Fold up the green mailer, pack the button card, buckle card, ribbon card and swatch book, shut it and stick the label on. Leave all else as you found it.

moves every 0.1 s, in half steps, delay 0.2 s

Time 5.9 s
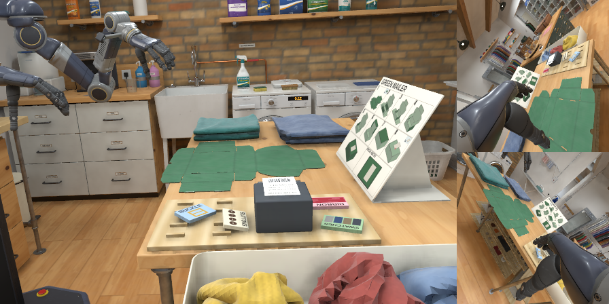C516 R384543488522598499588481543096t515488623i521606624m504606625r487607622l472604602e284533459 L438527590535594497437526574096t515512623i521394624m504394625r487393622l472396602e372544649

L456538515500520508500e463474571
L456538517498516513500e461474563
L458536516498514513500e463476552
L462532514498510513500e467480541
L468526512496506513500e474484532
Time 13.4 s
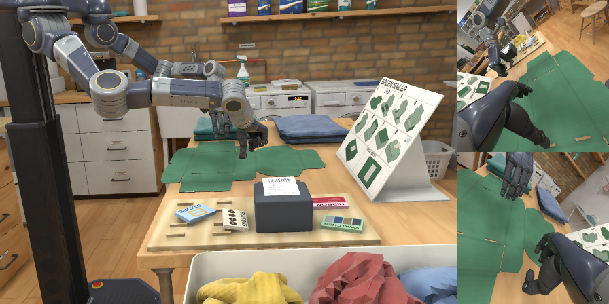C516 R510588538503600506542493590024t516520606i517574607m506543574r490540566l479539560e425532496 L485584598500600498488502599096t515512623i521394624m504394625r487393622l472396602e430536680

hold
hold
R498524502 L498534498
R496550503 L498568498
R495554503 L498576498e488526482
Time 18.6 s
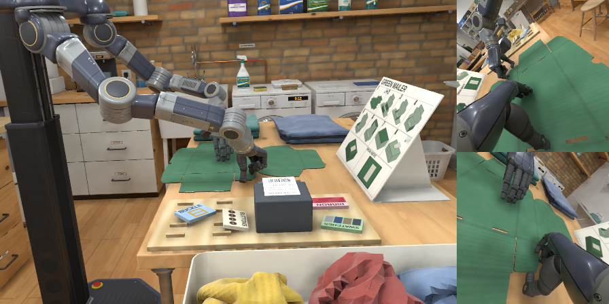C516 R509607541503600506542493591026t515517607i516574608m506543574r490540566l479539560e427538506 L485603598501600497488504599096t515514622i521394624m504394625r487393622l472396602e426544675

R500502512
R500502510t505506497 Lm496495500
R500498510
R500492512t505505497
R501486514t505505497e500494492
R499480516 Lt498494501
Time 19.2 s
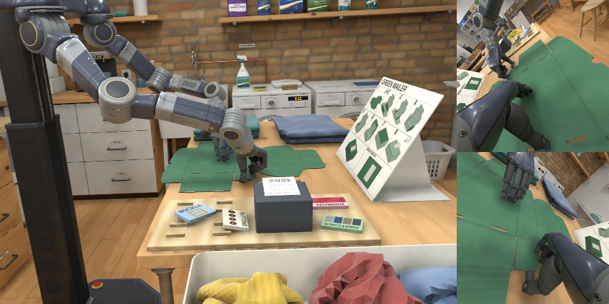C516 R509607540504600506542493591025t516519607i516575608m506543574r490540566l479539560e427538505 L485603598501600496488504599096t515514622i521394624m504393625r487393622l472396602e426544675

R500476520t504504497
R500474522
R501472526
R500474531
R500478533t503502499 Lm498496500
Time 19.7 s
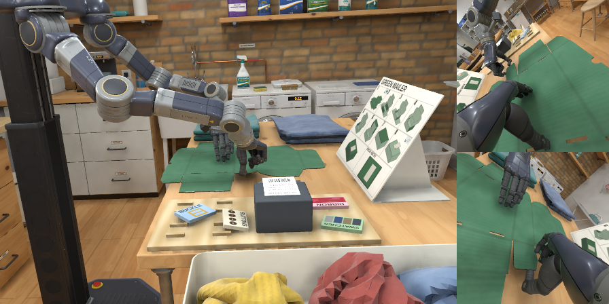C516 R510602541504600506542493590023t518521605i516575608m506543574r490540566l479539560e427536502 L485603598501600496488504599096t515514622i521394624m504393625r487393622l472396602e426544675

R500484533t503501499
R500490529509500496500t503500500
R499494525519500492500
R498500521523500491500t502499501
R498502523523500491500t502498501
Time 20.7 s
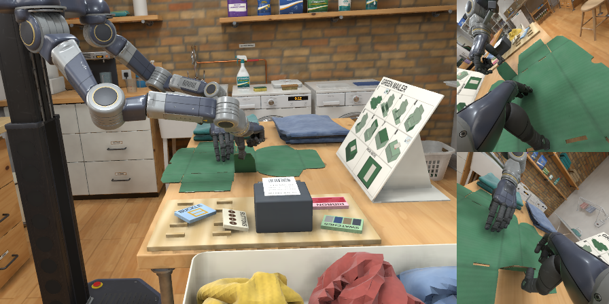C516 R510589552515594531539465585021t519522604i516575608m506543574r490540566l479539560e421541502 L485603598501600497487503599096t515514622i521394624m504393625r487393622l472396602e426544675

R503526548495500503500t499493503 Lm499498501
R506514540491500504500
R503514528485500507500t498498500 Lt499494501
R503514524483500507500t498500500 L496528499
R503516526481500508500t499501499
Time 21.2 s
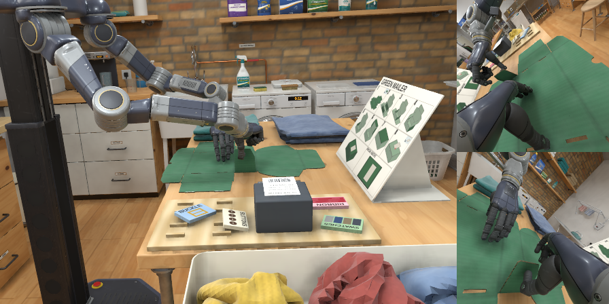C516 R511593564515594532539465585027t519517608i516575608m506543574r490540566l479539560e423543507 L485603598501600497487503599096t515513622i521394624m504393625r487393622l472396602e426544675

R504526530476500511500 Lm498499500
R504536532472500514500t501502499e541468531
R503538528481502508500e531480531
R504534520t502502499 Lm498499501
R502528510
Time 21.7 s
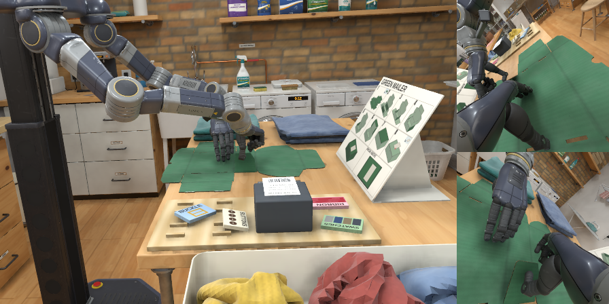C516 R511599571505599511541488590027t518517607i516575608m506543574r490540566l479539560e431537512 L485604598501600497487503599096t515514622i521394624m504393625r487393622l472396602e426544675

R501522504500500500500
R500514502 Lt498494502m498500502
R500504500
R499490494
R499470486502500500500
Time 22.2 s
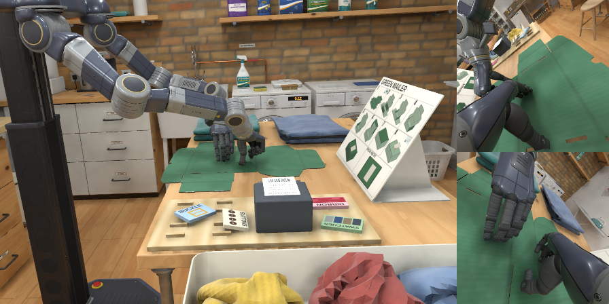C516 R511605574504600508542491590025t520519606i516575608m506543574r490540566l479539560e433537517 L485604598501600497487503599096t515514622i521394624m504393625r487393622l472396602e426543675

R499458474511500496500 Lm499498501
R499458465522500489500
R499474474518500490500
R500490490t498500501
R502500500 Lt499493501
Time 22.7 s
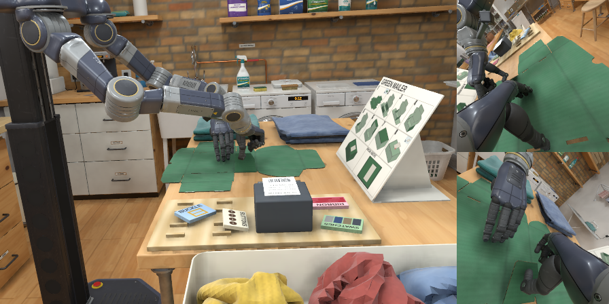C516 R511597569508598516542482589025t520519606i516575608m506543574r490540566l479539560e428539510 L485603598501600496487504599096t515514622i521394624m504394625r487393622l472396602e426544675

Rt497500501
Rt498500500
hold
R502502498 Lt498493502
R502506498
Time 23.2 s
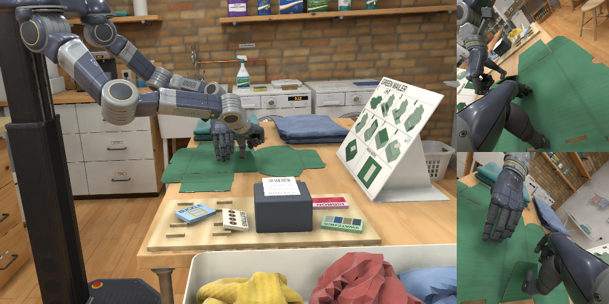C516 R511596568510598519541479589025t517519607i516575608m506543574r490540566l479539560e427539509 L485603598501600497487503599096t515513622i521394624m504393625r487393622l472396602e426543675

Lt498493502
hold
Lt498493501
hold
hold
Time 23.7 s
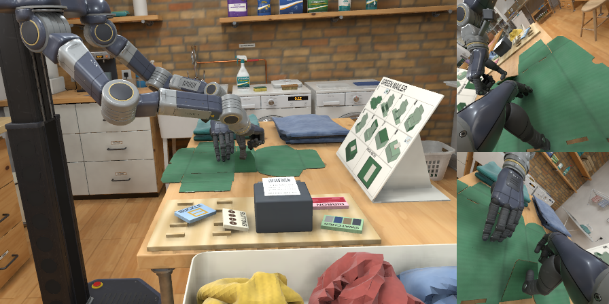C516 R511596568510598519541479589025t516519606i516575608m506543574r490540566l479539560e427540509 L485603598501600496487504599096t515514622i521394624m504394625r487393622l472396602e426544675

hold
Lt498493502
hold
hold
hold
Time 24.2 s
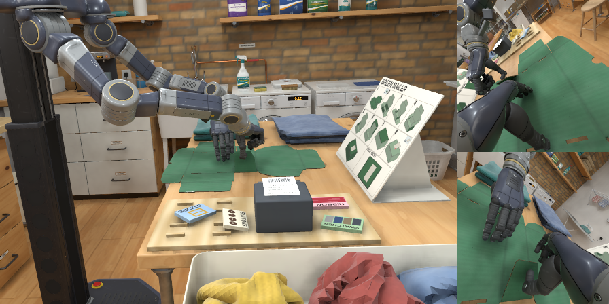C516 R511596568510598519541479589025t516519606i516575608m506543574r490540566l479539560e427540509 L485603598501600496487504599096t515514622i521394624m504394625r487393622l472396602e426544675

Lt498493501
hold
hold
hold
Lt498493502
hold
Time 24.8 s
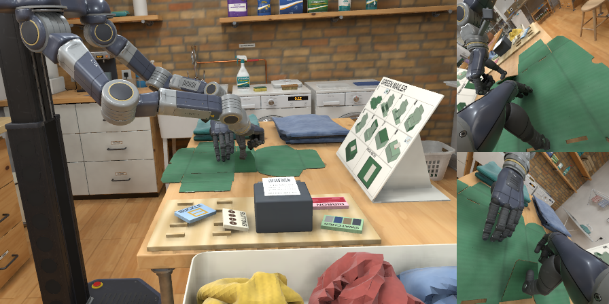C516 R511596568510598519541479589025t516519606i516575608m506543574r490540566l479539560e427540509 L485603598501600497487504599096t515514622i521394624m504393625r487393622l472396602e426544675

hold
Lm499499500
Lt498493501
hold
hold
hold
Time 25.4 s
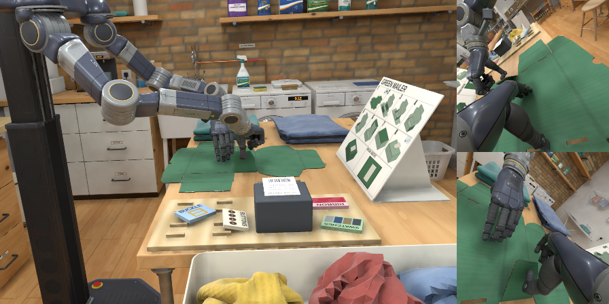C516 R511596568510598519541479589025t516519606i516575608m506543574r490540566l479539560e427540509 L485604598501600497487504599096t515514622i521394624m504394625r487393622l472396602e426544675

Lm499500502
R502498500
R501466494504500499500
R497428484509500496500e489488463
R480434459e475492448
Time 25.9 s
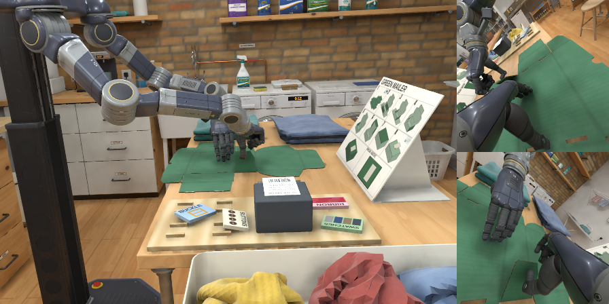C516 R511595568510598519541478589025t516519606i516575608m506543574r490540566l479539560e427540509 L485604598501600497487503599096t515514622i521394624m504393625r487393622l472396602e426543675

R462464434498500502500e460500445
R453490419495500505500e453506450 Lm498501501
R451504416493498505500e450506455
R449512416491498506500e449504459
R449512416489500506500e448502463
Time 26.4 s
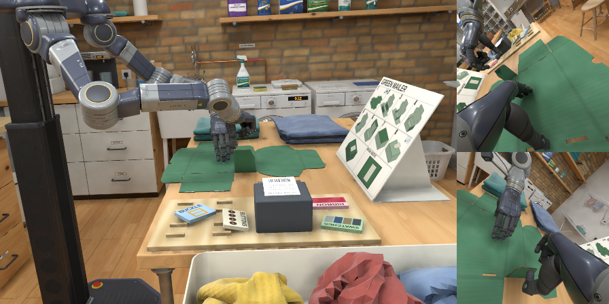C516 R503583553510597520541478588025t516519606i516575608m506543574r490540566l479539560e419539496 L485603598501600497487503599096t515514622i521394624m504393625r487393622l472396602e426544675

R447510417489500506500e449502467 Lm498501502
R447512417489500506500e449500469
R449518418491500506500e452502475
R454530423491500506500e456504482
R469556447e471512498 Lm499501501
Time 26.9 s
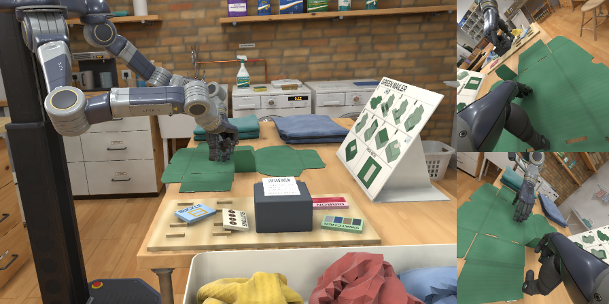C516 R487586529506599510542488590025t516519606i516575608m506543574r490540566l479539560e404540486 L485603598501600496487504599096t515514622i521394624m504393625r487393622l472396602e426544675

R485582474496498503500
R496582491
R502566498
R502542500
R504524499
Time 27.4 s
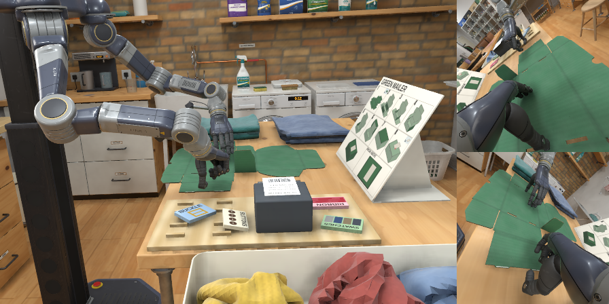C516 R481604519503600507542493591025t516519606i516575608m506543574r490540566l479539560e397544486 L485603598501600496487504599096t515514622i521394624m504393625r487393622l472396602e426544675

hold
hold
R501506506
R503506514 Lt499494502
R502506520
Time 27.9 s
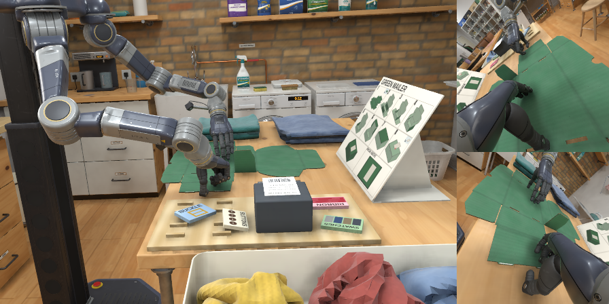C516 R481608519504600506542493591024t516519606i517574607m506543574r490540566l479539560e398546488 L485603598501600497487504599096t514514622i521394624m504393625r487393622l472396602e426544675

R502506520 Lm500501502
R501504514t501500501
hold
R502502510i500502501 Lt499492501
R502498508
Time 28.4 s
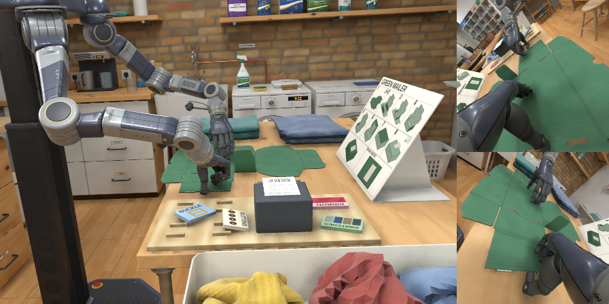C516 R482608522504600506542493591025t515519607i516574607m506543574r490540566l479539560e398546489 L485603598502600496487504599096t515515622i521394624m504395625r487393622l472396602e426544675

R502490508e498494492 Lm499499501
R500482510t502502499 Lt499492502m499500501
R500476512i500499499
R501472514t503503498
R502470518t503504497
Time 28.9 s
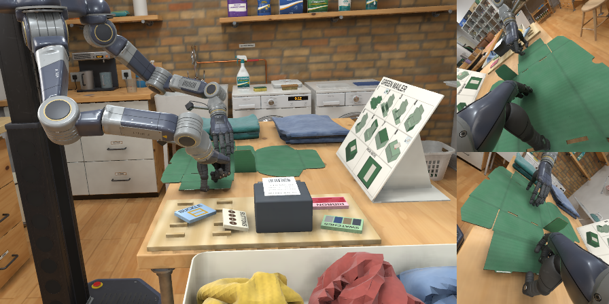C516 R482605522504600506542493591027t515517608i516575608m506543574r490540566l479539560e398545488 L485603598501600496487504599096t515515621i521394624m504394625r487393622l472396602e426544675

R501470524 Lm499499501
R500472529t503505497
R500476531
R501482535508500498500t503504498
R501490536515500495500t503503499 Lm499499501
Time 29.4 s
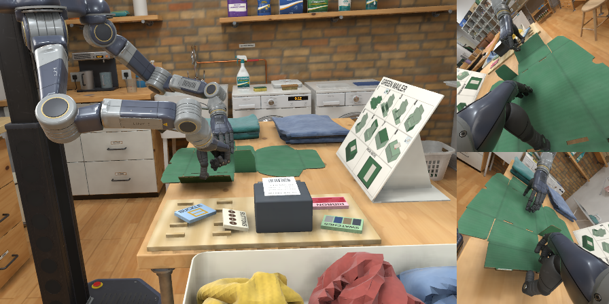C516 R482597525504600506542493591025t516519606i516574607m506543574r490540566l479539560e398544486 L485603598501600496487504599096t515515622i521394624m504394625r487393622l472396602e426544675

R500494541521500492500t503502499
R500494543526500489500e479526518 Lt499493501m499499501
R501500545530500488500
R502506542530500488500t503498501
R502514540519500492500t502496502 Lt500494501
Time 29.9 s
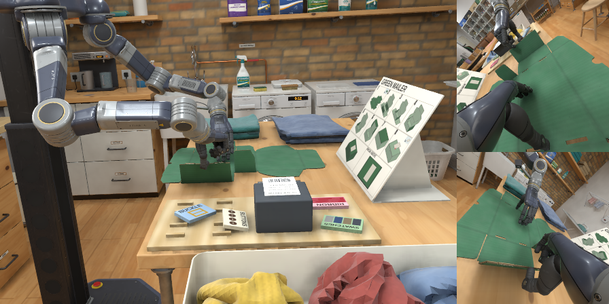C516 R482590533511597523540475588020t518524603i516574607m506543574r490540566l479539560e395547488 L485603598501600496487504599096t514514622i521394624m504393625r487393622l472396602e426544675

R501520538507500496500t502493503
R503512526t501494502
R502502508t501497502
R500490490t500498501
R499480476 Lm499501501
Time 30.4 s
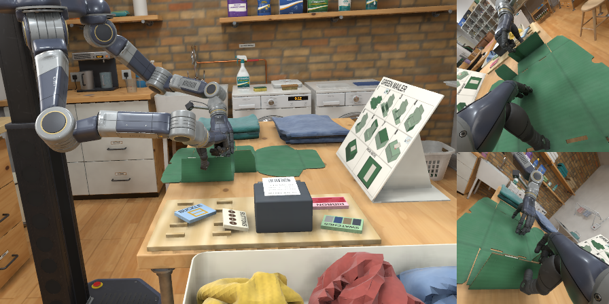C516 R483592542516593534539463584026t520518606i516574607m506543574r490540566l479539560e392552494 L485603598501600497487503599096t515514622i521394624m504393625r487393622l472396602e426544675

R500484480
R500494492t500501500
hold
Rt500502499
Rt499502499
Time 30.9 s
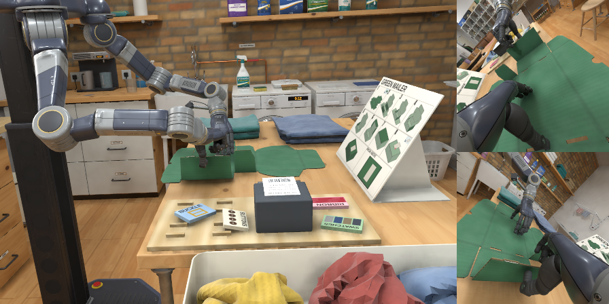C516 R482589539516593534539462584027t520517607i516574607m506543574r490540566l479539560e392551493 L485604598501600497487503599096t515514622i521394624m504393625r487393622l472396602e426544675

Lm499501501
hold
R504502501t499501499 Lm499502502
hold
hold
Rt500501500
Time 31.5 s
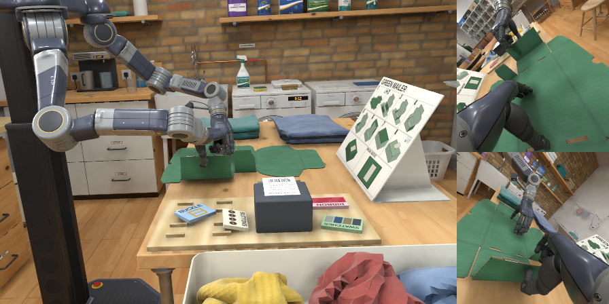C516 R483589539516593534539462584025t519519606i516574607m506543574r490540566l479539560e392551493 L485604598501600497487503599096t515514622i521394624m504393625r487393622l472396602e426544675

hold
hold
Lt498494501
hold
Rt501500500 Lm498502501
hold
hold
Rt500501500
Rt499500500 Lm499502502
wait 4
Lm499503502
hold
Rt499500500
hold
hold
hold
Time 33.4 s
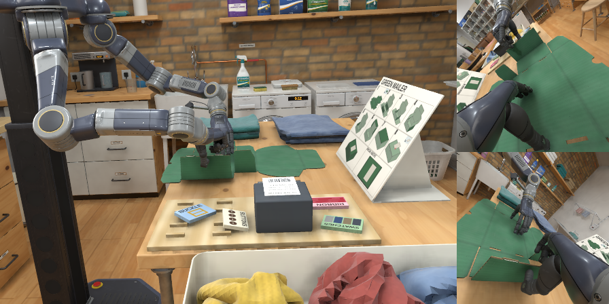C516 R483589539516593534539462584025t518519606i516574607m506543574r490540566l479539560e392551493 L485603598501600496487504599096t515514621i521394624m504393625r487393622l472396602e426544675

hold
R482472500491500504500e486488480
R459452500484500509500e473480469
R435478503480500510500e455494480 Lm499503501
R416516508478500511500t499500500e438508498
R409536514478500513500e432514507
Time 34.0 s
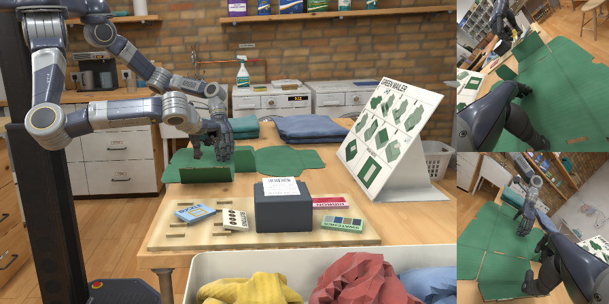C516 R476583538513596526540471587025t517519606i516574607m506543574r490540566l479539560e389549489 L485603598501600496487504599096t515514621i521394624m504393625r487393622l472396602e426544675

R415544513478500513500e437512510
R436564508484500509500e451514518
R464582505491500506500e466516523 Lm499503502
R484578501
R496560499
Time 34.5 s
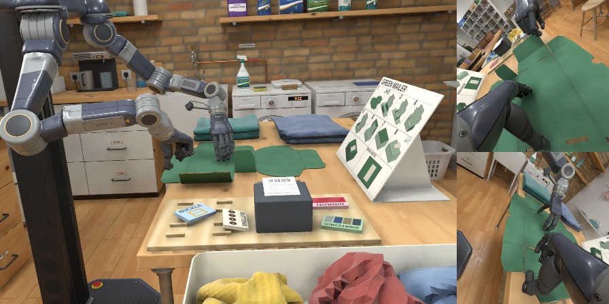C516 R455596540504600508542491590025t517519606i516574607m506543574r490540566l479539560e372552491 L485604598501600497487503599096t515514621i521394624m504393625r487393622l472396602e426544675

R502538498498500500500
R502520500
Lt499493502
R502506502
R504506507i500500501
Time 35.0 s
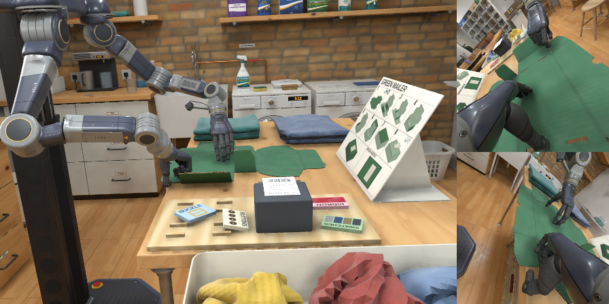C516 R453608540504600506542493590025t516519606i516574607m506543574r490540566l479539560e369555495 L485603598501600497487504599096t515514621i521394624m504393625r487393622l472396602e426544675

R503506516
R502504522
R504504522 Lt500493501m500502502
R503506516t501501500i499502501
R502506512
